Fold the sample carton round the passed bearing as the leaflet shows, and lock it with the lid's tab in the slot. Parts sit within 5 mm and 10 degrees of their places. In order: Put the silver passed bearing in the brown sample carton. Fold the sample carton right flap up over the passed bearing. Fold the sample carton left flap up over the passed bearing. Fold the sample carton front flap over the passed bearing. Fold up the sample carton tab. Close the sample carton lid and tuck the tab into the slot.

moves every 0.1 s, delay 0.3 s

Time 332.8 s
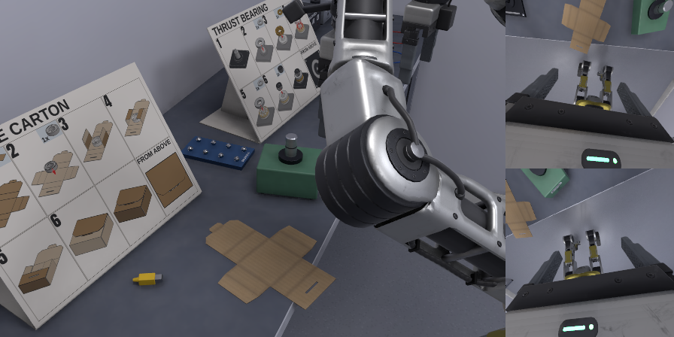C535 R577594466500600500556500583110e632572498 L534586406500600500556500583110e528564343

hold
R500497500 L500497500
R500491500e500491500 L500491500e500491500
R500482500e500482500 L500482500e500482500
R500476500e500477500 L500476500e500477500
R500474500e499476499 L500474500e501477501
R500477500e499478499 L500477500e501478501
R500480499e500480500 L500480500e500480500
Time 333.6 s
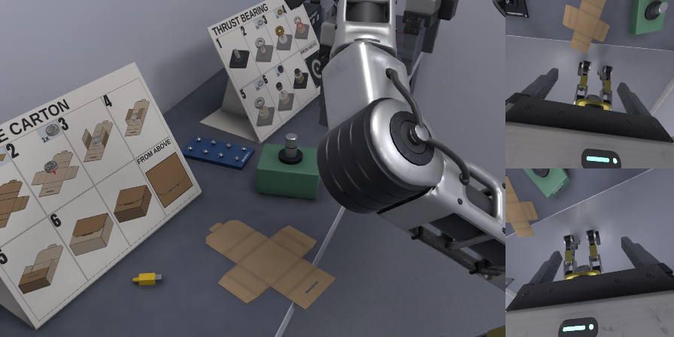C535 R577589466500600500556500583110e632568498 L534580406500600500556500583110e529560343

R500484500e501482501 L500484500e499481499
R500491500e501488502 L500492500e498488498
hold
hold
L500499500
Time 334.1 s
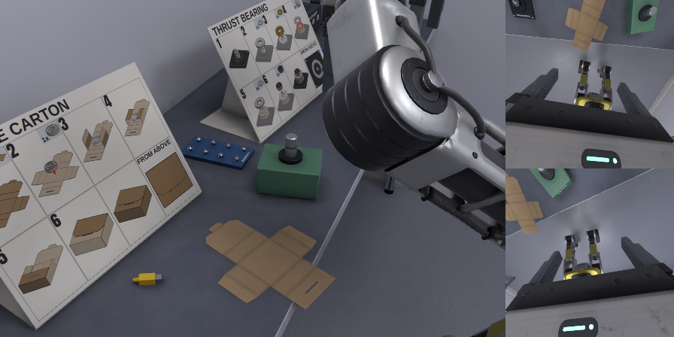C535 R577577466500600500556500583110e632556498 L534569406500600500556500583110e528547343

hold
hold
R500500500 B501500506
B503500519
B505500534
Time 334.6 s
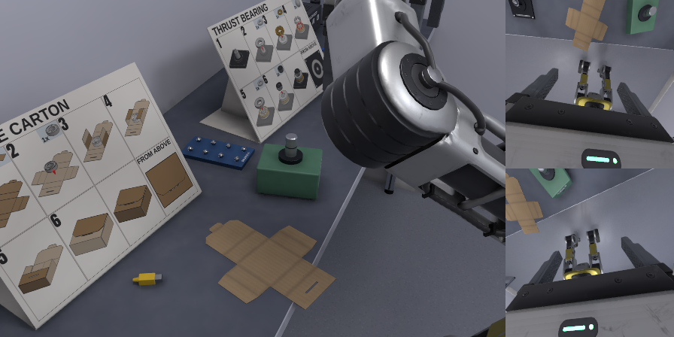C535 R577578466500600500556500583110e632556498 L534569406500600500556500583110e528547342

R498500499 L499500499 B507500548
L499500499 B509501559
B510501567
L499500499 B510501570
L500500499 B510500570
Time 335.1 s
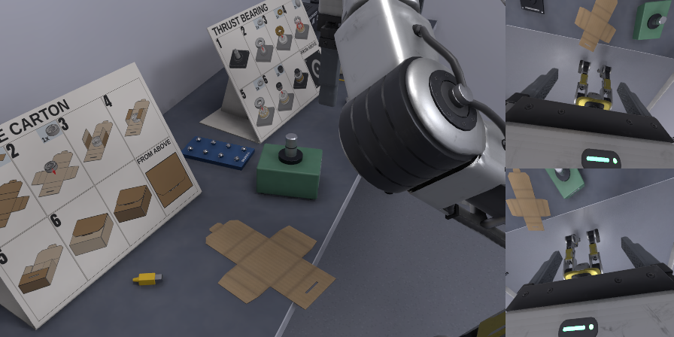C535 R563578459500600500543500590110e613556499 L529569394500600500543500590110e532547330

B510500566
R500500500 B509500559
B507501548
B505501534
B503500519
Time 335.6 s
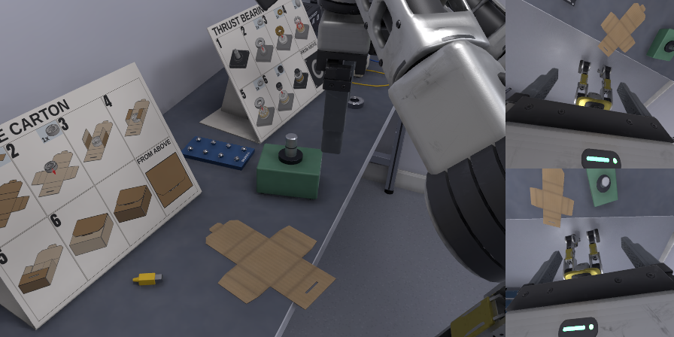C535 R542578443500600500521500598110e585556494 L525569372500600500521500598110e542548312

R501500502 L500500502
hold
hold
hold
hold
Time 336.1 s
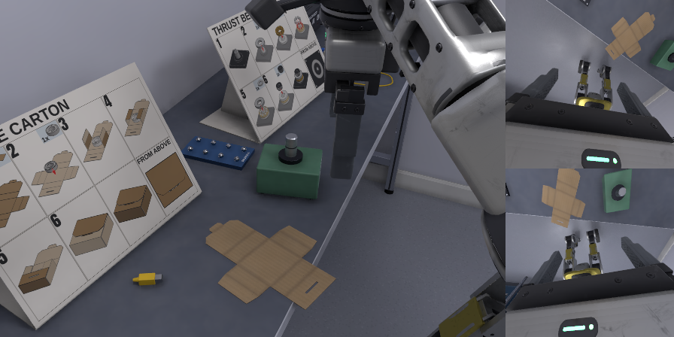C535 R536578436500600500513500599110e570556489 L524569363500600500513500599110e548548303

hold
R504506515500504500480e514500512
R508513530500508500500e528500524
R512518542500511500500e537503530
R514520546500512500500e538512531
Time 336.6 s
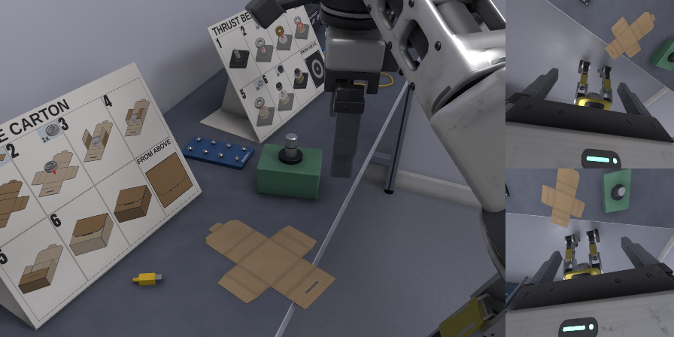C535 R536579438500600500515500599109e573556492 L524569363500600500513500599110e548548304

R514522548500513500500e536521529
R514522549500513500500e534525526
R514521549500513500500e534526523
R515521549500513500500e534526519
R515521549501513500500
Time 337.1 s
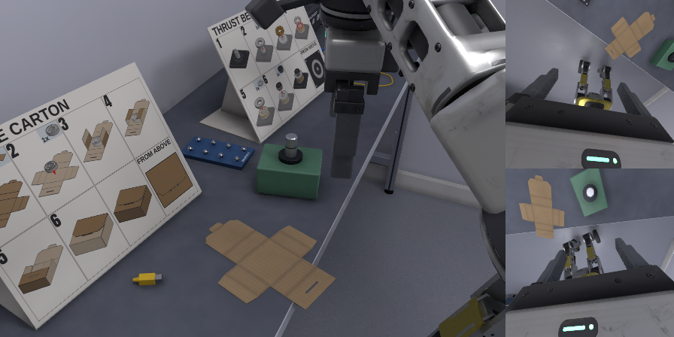C535 R544590463500600500537501593090e593564507 L524569363500600500513500599110e548548304

R514522548501512499500
R514522548500513499500
R514522548500513500500
R514522549501513500500
R514522549501513500500
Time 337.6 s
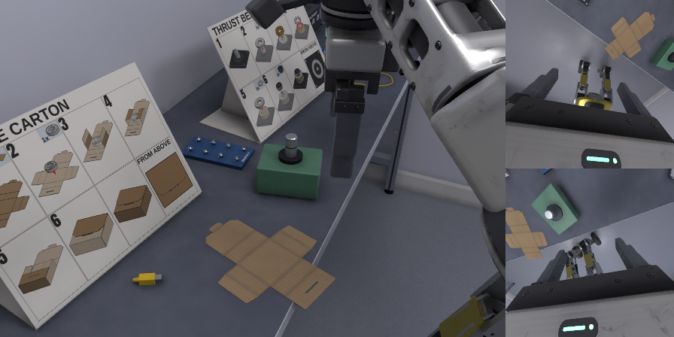C535 R551601487500600500556500583090e608575515 L524569363500600500513500599110e547547304

R513521548500513500500
R513521548500513500500
R513521549501512500500
R513522549501512500500e513511498
R512522549501513500500e509509499
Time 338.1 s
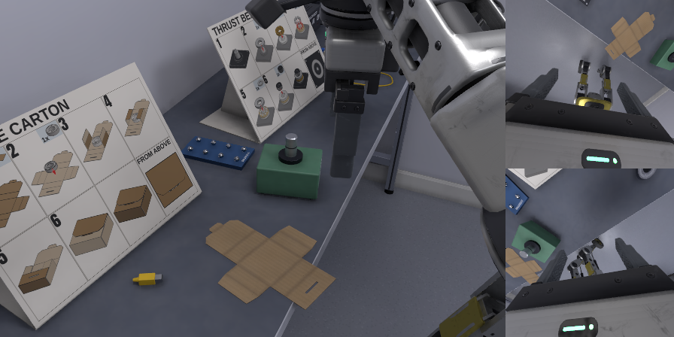C535 R559613513500600499575501566090e623586516 L524569364500600500513500599110e547547304

R512521549501513500500e506506498
R513521549501513500500
R513522549501513501500
R511526546501512501500
R509530540501511500500
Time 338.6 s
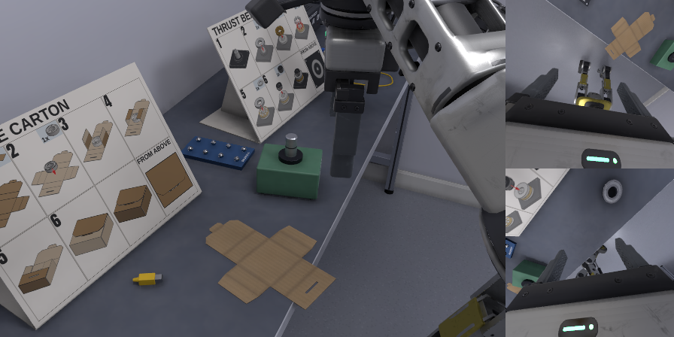C535 R567626543500600499590500544090e630591515 L524569363500600500513500599110e548548304

R506536530500508500500
R503540520501505501500
R501537510501503501500
R500529503
R499516501
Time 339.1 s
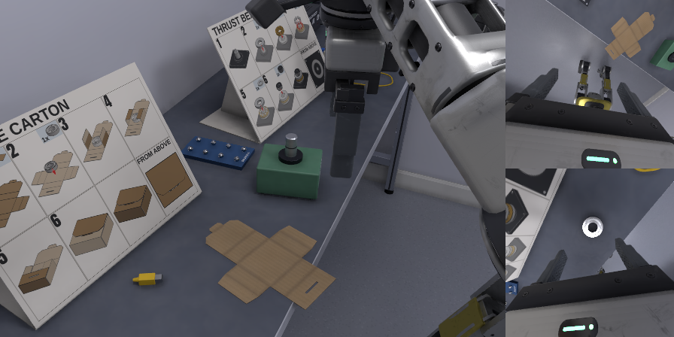C535 R572644562500600500596500528090e627590516 L524569364500600500513500599110e548548304

hold
hold
hold
hold
hold
hold
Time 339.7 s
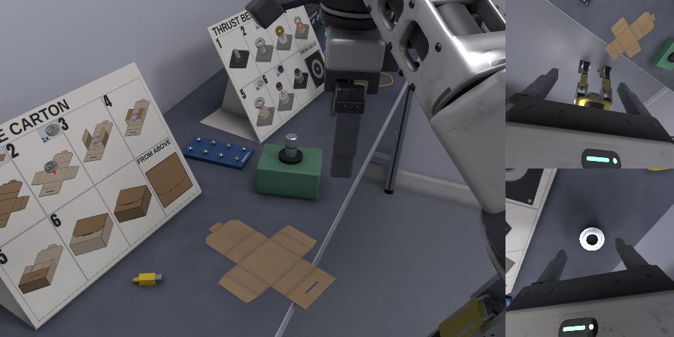C535 R572652563500600500596500527090e627591516 L524569363500600500513500599110e548548304

R502512503500500500490
R504523507
R503524506
R501519502
R500511500
hold
R500500500
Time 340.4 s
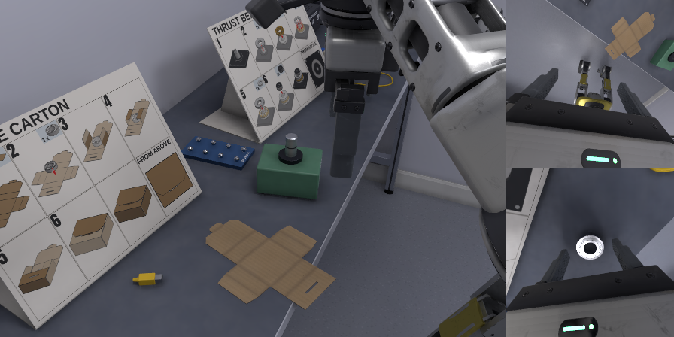C535 R573659565500600500596500527080e625591516 L524569364500600500513500599110e548548304

hold
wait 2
R500500500500500500460
R500500500500500500460
R500500500500500500462
hold
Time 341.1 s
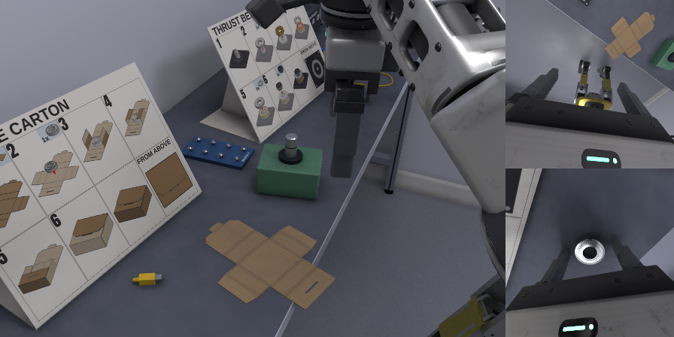C535 R574662565500600500596500527080e624591516 L524569363500600500513500599110e548548304

hold
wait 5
R500493500
R500481500
R499470497
R497463493500499500500
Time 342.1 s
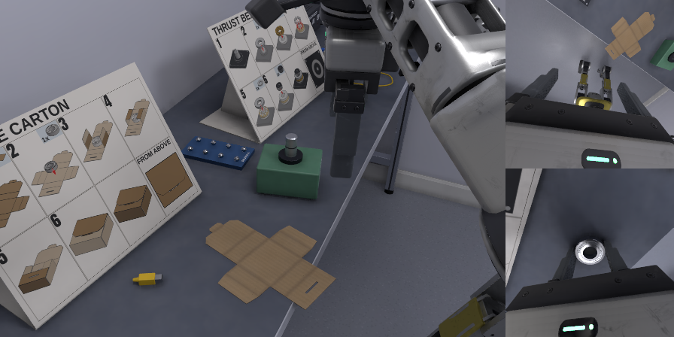C535 R574662565500600500596500527051e624591516 L524569364500600500513500599110e548548304

R494463485500497500500
R490467476500496500500
R488471470500496499500
R487475468499495499500
R490483476499496500500
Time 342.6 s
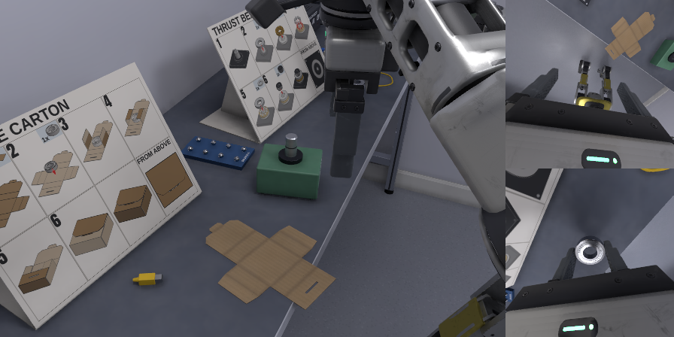C535 R571643558499600501595500530051e629591515 L524569364500600500513500599110e548548304

R495493489
hold
R500500500
hold
R496498490500499500500 L500500500500500500460
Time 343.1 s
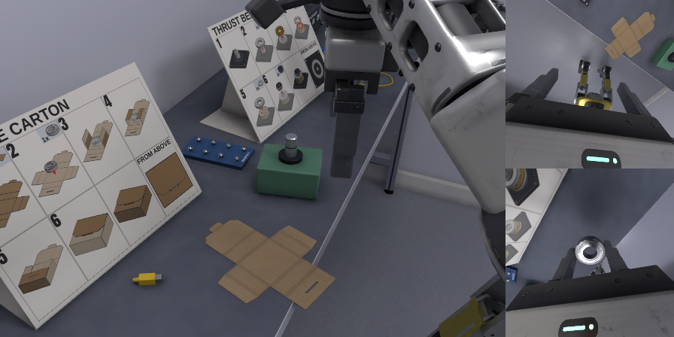C535 R567636549500600500594500535051e630590515 L524569364500600500513500599110e548548304

R489497474500497500500 L500500500500500500460
R484495460500495500500 L500500500500500500463
R482493453500494500500
R482493451500494500500
R482493452499494500500
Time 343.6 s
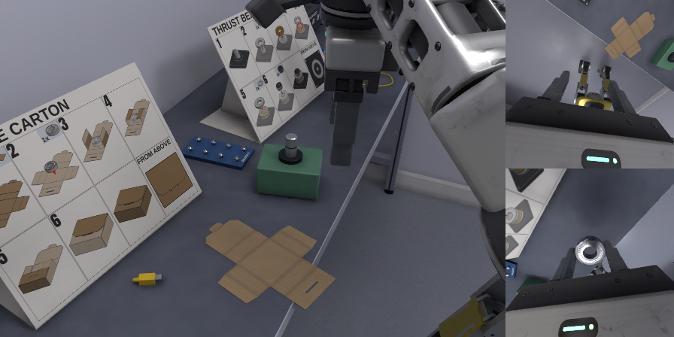C535 R564635541500600500593500538051e630590515 L524569364500600500513500599070e548548304

R482492452499494500500
R481492451499494500500
R481493450500494500500
R481493451500494500500
R482493452499494500500e471489499 Le500500500
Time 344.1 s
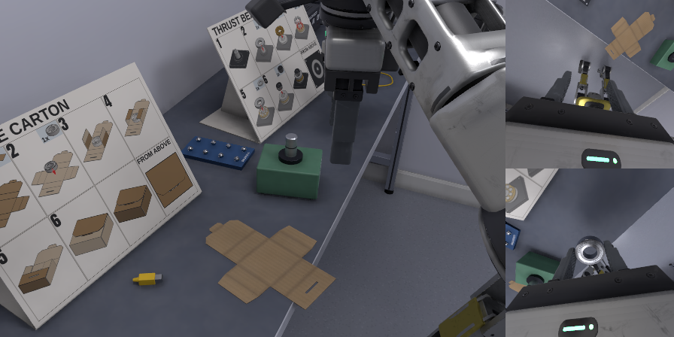C535 R554631515500600500588500548051e626589516 L524569364500600500513500599066e548548304

R482494452499494500500
R481494452500495500500 L501507502501502502500e504499495
R481497451500495500500 L503520507503505505500e504503489
R480498451499495500500 L504533511504508508500e500510485
R479500451499495500500 L505541515505510511500e497515485
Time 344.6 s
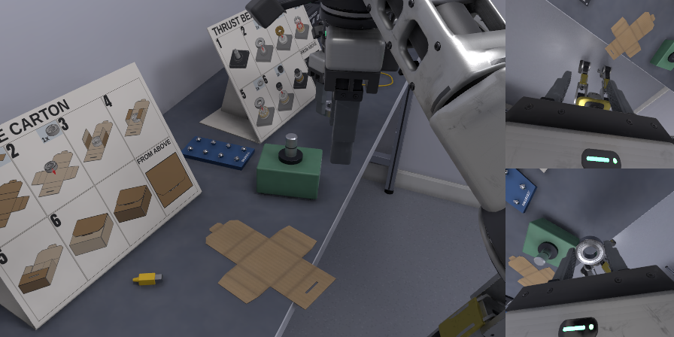C535 R542628486500600500581499558051e607583515 L524570364499600500514500599066e548548303

R479502452500495500500 L506544517506511512500e497518486
R479504452500495501500 L507545517506512512500e496518488
R479506453499495501500 L507545518506512512500e495517491
R478509454499496500500 L506545518506512512500
R478512455500497500500 L506545518506511512500
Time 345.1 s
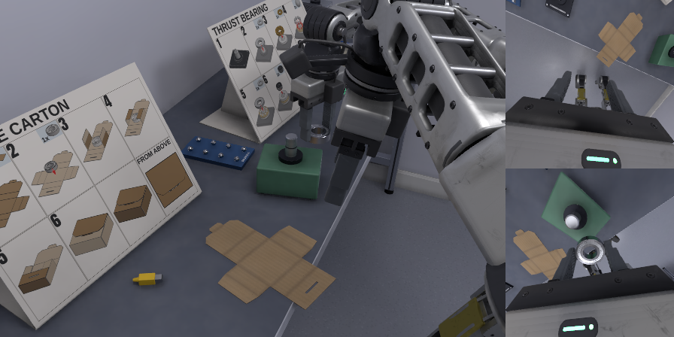C535 R532628462501600501576499565051e589578510 L527590371482598510530496595066e548553297

R477513455500497501500 L507545518506511512500
R477515456500496501500 L508545517505512512500
R477516456 L508544518505512512500
R478518457500497500500 L507544517506511511500e489523508
R478521459499497500500 L505546513505509510500
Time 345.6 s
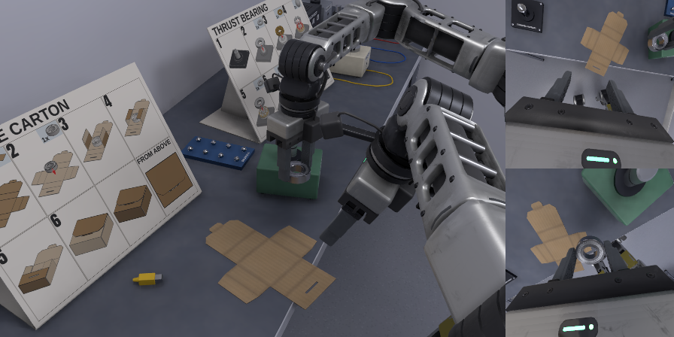C535 R520634437500600500571500570051e567577495 L531615381464590526551496586066e544564295

R481526466499497501500 L504546510504507507500
R486532475500498501500 L503545507502504505500
R492533486e491514483 L501541504501502503500
R496529494e496511492 L500534502501501502500
R499520499 L500522500
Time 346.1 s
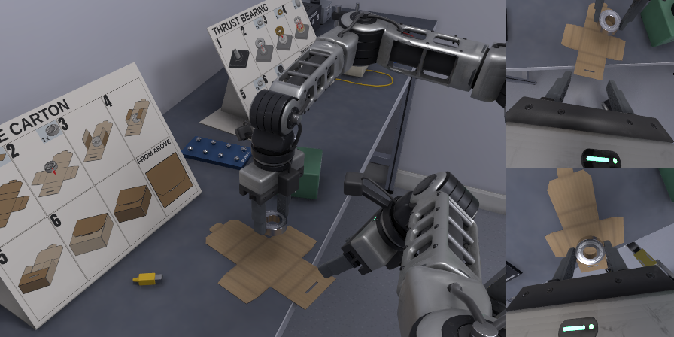C535 R509646415500600500567500574051e551582475 L534639388456580540566499575066e537578299

R500509501 L500509500
L499502500
hold
hold
hold
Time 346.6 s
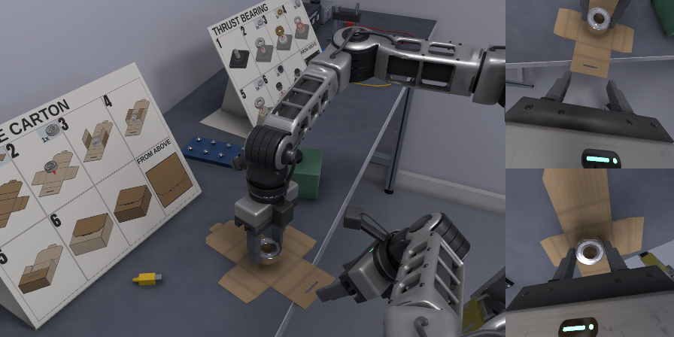C535 R508657412500600500567500574051e549588470 L534652389454578542567500574066e535590301

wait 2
R502506500
R503513501
R503513501
R501509500
R501505500
hold
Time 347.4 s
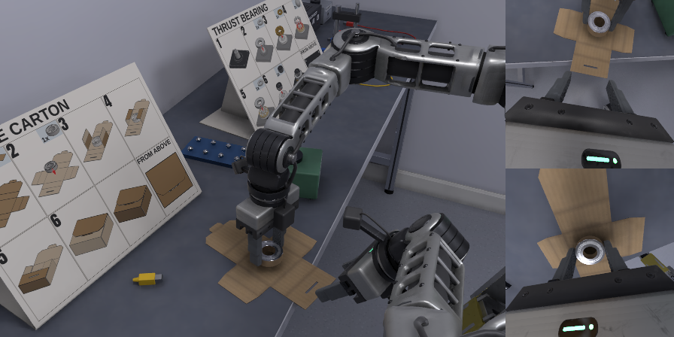C535 R508660413500600500567500574051e549589470 L534652389454579541567500574066e535590301

hold
R500503500500500500515 L493504506
L485508513501500501500
L482509517502500502500
R500498500 L482509517502500502500
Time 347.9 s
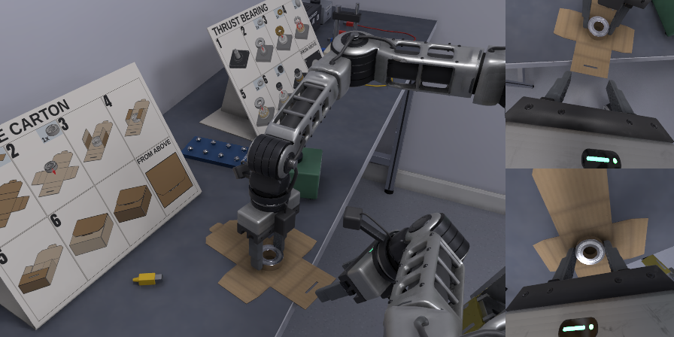C535 R508662413500600500567500574058e549590470 L533653390454578541567500574066e535590302

R501488501 L482509518502500502500
R503478504 L482509517502500502500
R512481516 L483508515502500502500
R522489528 L486507513
R528496536 L492504508
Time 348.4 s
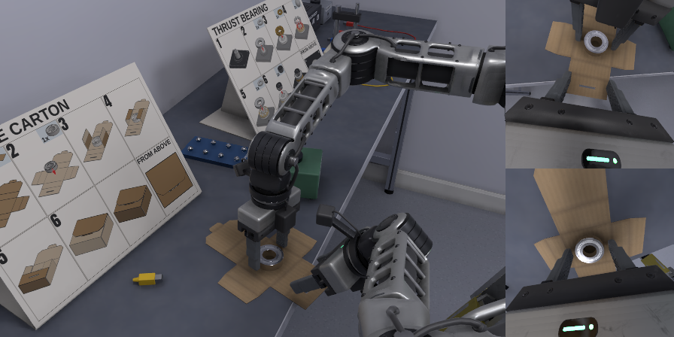C535 R509659413500600500567500574066e549590471 L524657399451576544567500575066e533594308

R529500537
R526505534
R522510529
R513516518 L499500500
R505518507
